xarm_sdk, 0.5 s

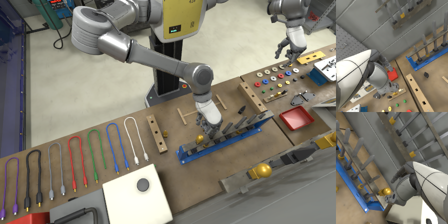R 691 -155 1104, 5 -21 -98, 94 33 -2, 26, tips 14 21 134, 17 81 135, 7 47 80, -11 44 71. L 539 330 1146, 1 0 -100, -100 0 -1, 25, tips 14 -22 134, 16 -80 135, 7 -47 80, -11 -43 71. Base. Camera 879 -390 1727, -44 18 -88, 38 92 0
right.set_servo_cartesian([691.3, -155.3, 1103.7, -178.9, 12.2, 109.4])
right.set_gripper_position(216)
right.move_thumb(13.7, 21.3, 134.4)
right.move_index(16.5, 80.5, 135.4)
right.move_middle(6.6, 47.2, 80.0)
right.move_ring(-10.7, 43.6, 71.4)
left.set_servo_cartesian([539.4, 330.1, 1146.4, -179.7, -0.2, -89.9])
left.set_gripper_position(207)
left.move_thumb(13.9, -21.8, 133.9)
left.move_index(16.3, -79.6, 135.4)
left.move_middle(7.0, -46.8, 80.0)
left.move_ring(-10.8, -43.1, 71.0)
base.move(0.0, 0.0, 0.0)

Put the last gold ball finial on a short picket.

right.set_servo_cartesian([617.5, -102.9, 1048.8, -179.3, 6.3, 110.5])
right.set_gripper_position(227)
right.move_thumb(14.0, 20.7, 134.4)
right.move_index(16.5, 81.6, 135.4)
right.move_middle(6.5, 47.2, 80.1)
right.move_ring(-10.7, 43.7, 71.5)
left.set_servo_cartesian([539.5, 329.9, 1146.6, -179.7, -0.1, -90.0])
left.set_gripper_position(205)
left.move_thumb(13.5, -21.9, 133.9)
left.move_index(16.2, -79.4, 135.4)
left.move_middle(6.2, -46.8, 80.3)
left.move_ring(-10.7, -43.0, 71.0)
base.move(0.0, -0.1, 0.0)
